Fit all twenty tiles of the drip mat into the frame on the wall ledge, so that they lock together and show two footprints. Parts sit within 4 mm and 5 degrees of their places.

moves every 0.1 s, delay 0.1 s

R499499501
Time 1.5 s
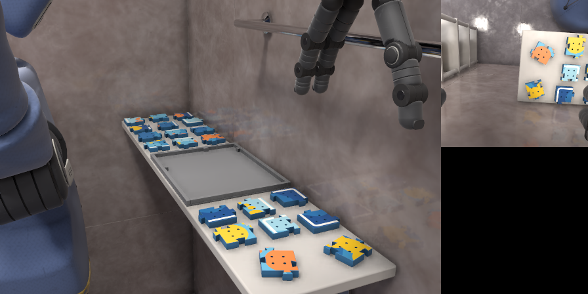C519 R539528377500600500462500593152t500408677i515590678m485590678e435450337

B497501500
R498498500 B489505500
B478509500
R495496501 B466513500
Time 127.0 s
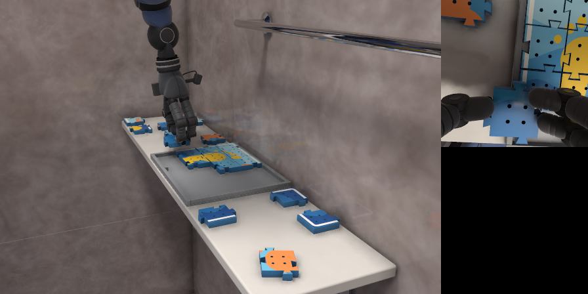C519 R475588518513599499541493409039t500468659i515523657m485536662e475450428

R529497454498500501500e503501454
R527498453e501501455
R524499457498499501500e500502461
R520501465e500503469
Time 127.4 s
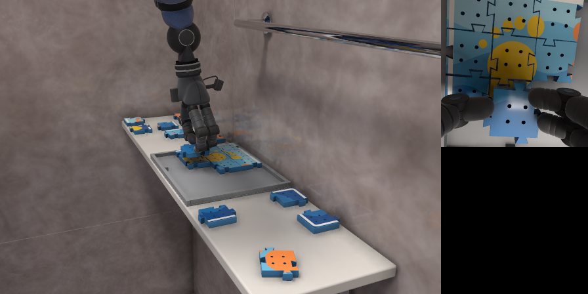C519 R488588498511599497541493409039t500468659i515523657m485536662e476450408

R514504477e501505481
R506508490
R500508497
hold
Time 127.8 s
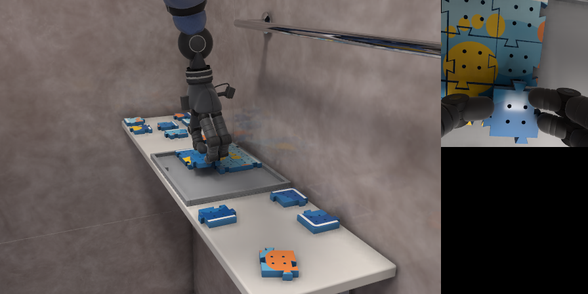C519 R493591490510599496542492410039t500468659i515523657m485536662e476451399

R499499501
hold
Ri500499500m500485494
hold
hold
R498498501
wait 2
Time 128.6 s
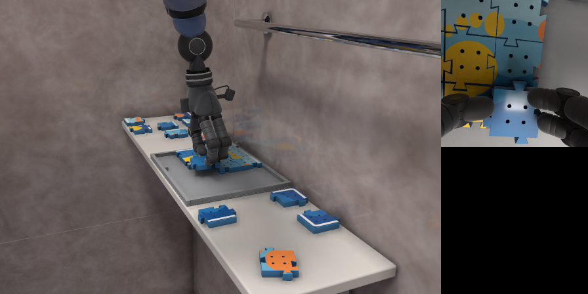C519 R493591490511599496542492410038t500467659i515522657m485536662e476452399

R499498501
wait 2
R498500500500499501500
R497502500499499502500
R497503501499499502500
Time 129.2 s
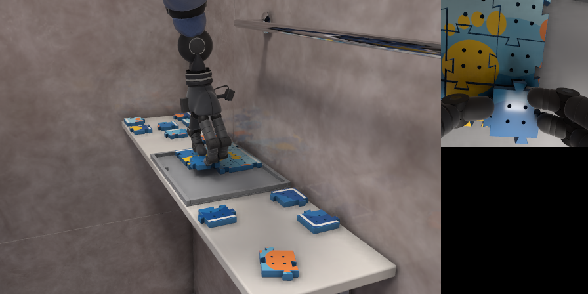C519 R492592490510599496543492410038t500468659i515522657m485536662e476452399

R497503501
R497503500
R498503500
R498503500
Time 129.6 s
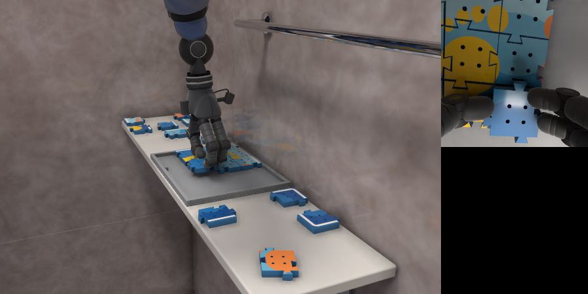C519 R492594490508600495543492410038t500468659i515522657m485536662e477453400

R498503500
hold
hold
hold
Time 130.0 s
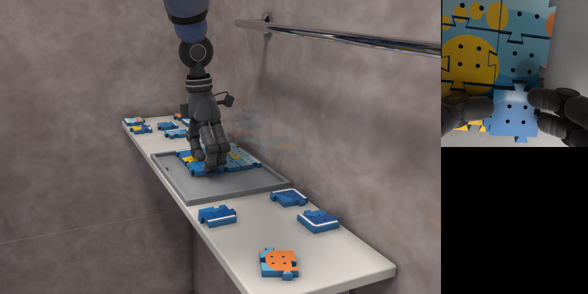C519 R491595490508600495543492410038t500468659i515522657m485536662e477454400

Rt500505498m500492497
R499497501t500500499m500499500
R499495501t500498500i500502500m500502503
R498494501t500497500i500503500m500503505
R498493500t500495501i500506500m500505507
R499492500t500495502i500512505
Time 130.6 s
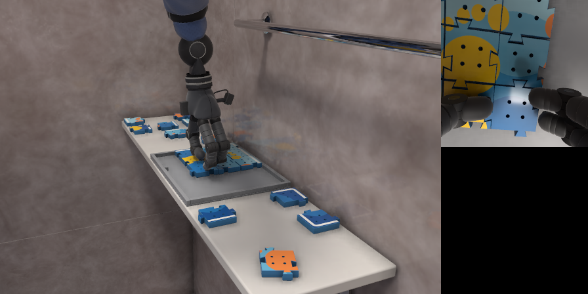C519 R491593490508600495543492410043t500466659i515524657m485538665e477453400

R500488500t500497502i500511506m500499500
R501485499i500509505m500496495
R509484490501501498500
R519486479503501495500i500502501e494494471
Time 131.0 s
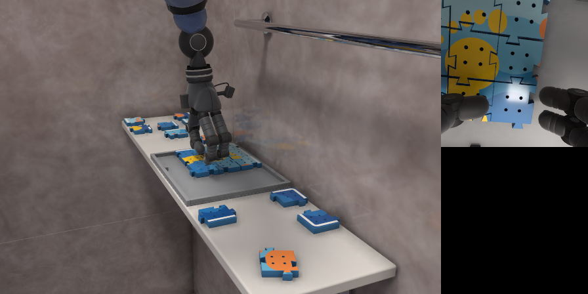C519 R492589489509600495543492410052t500462661i515535663m485537665e476451399

R528492468504501493500e493499460
R534497462504501492500t500500501e494508452
R537501461505501491500e497529443
R538501462505501491500e497543436
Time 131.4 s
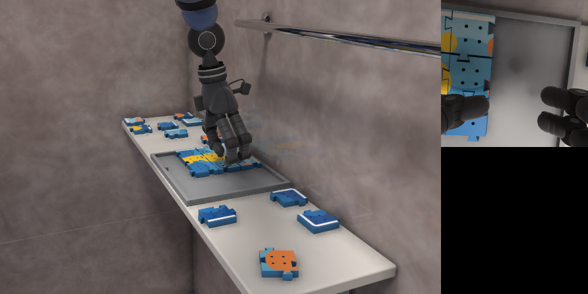C519 R505586475518598501541493409052t500462662i515537663m485536664e473450383

R538502460505502491500e493539442
R539501459504502490500
R538500462504501490500
R539499463505501490500
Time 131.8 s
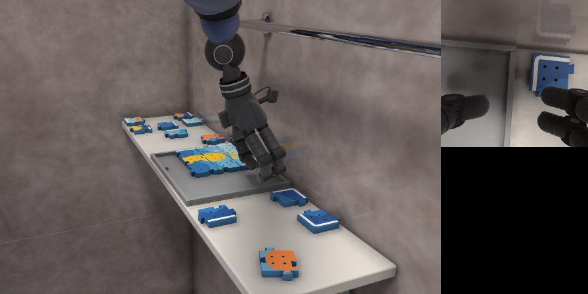C519 R523587459531595507539494408052t500462662i515537663m485536664e470463359

R537500463505502490500e483526454
R534500463504502491500e482529455
R529500468503501492500
R523500476503501493500
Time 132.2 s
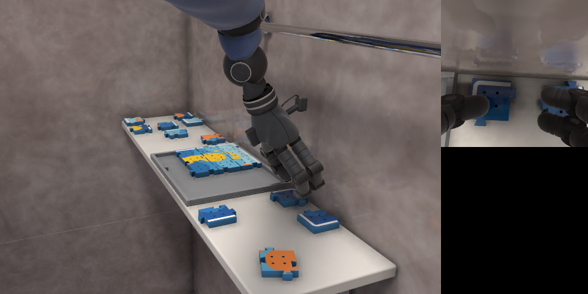C519 R538588443542590512536495407052t500462662i515537663m485536664e463473340

R514502486
R506504493501500497500
R502502498
hold
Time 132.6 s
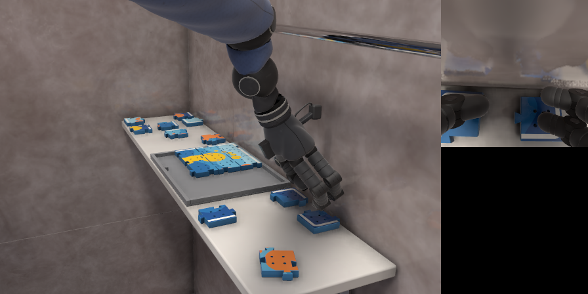C519 R544590437547587514535496407052t500462662i515537663m485536664e459477333

hold
hold
hold
R499503500
R499507500499500500500
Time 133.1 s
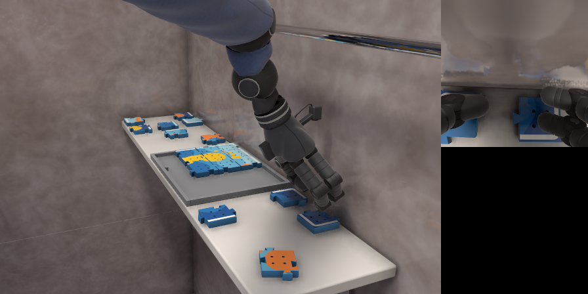C519 R544590437547587514535496407052t500462662i515537663m485536664e459477333

R499508499
R499507499
R499504499
R498501500
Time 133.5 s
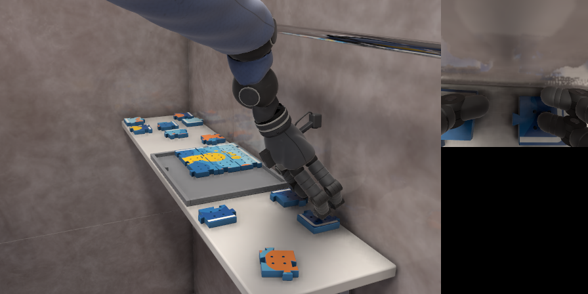C519 R545594436547587513535495407052t500462662i515537663m485536663e460479333

R495500500
R491500498
R484500494m500501501
R477499491
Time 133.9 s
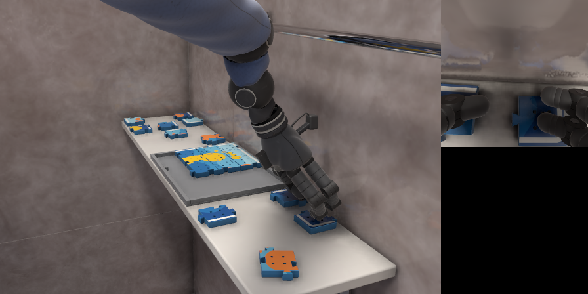C519 R542594436547587513535495407052t500462662i515537663m485536663e459479333

R473499491e488502483
R473499491e487502482
R475499491m500501501e489504485
R477500490e488504484
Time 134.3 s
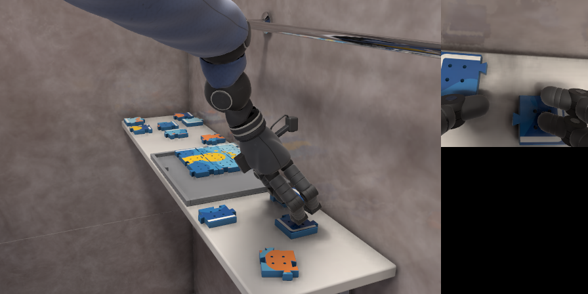C519 R532594431547587513535495407052t500462662i515537663m485537664e455480326

R483500493
R488499496
R494497498
R498493500
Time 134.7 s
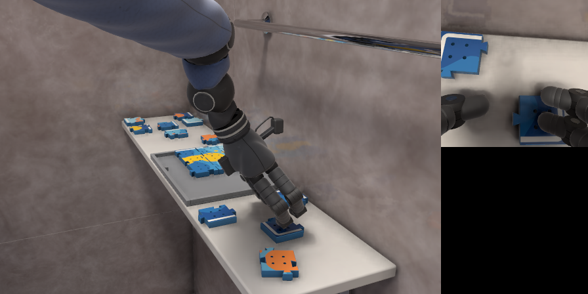C519 R526594429547587513535495407052t500462662i515537663m485537664e451480322

R499489501
R499487502
R499491501m500499499
hold
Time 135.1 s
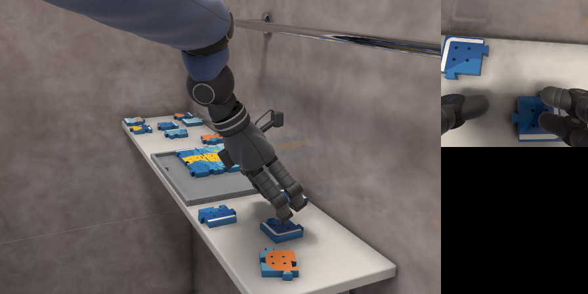C519 R526590429547587513535495407052t500462662i515537663m485538664e450480321

hold
hold
R498492501500501500500
R498486501500504500500
R497487500501513501500
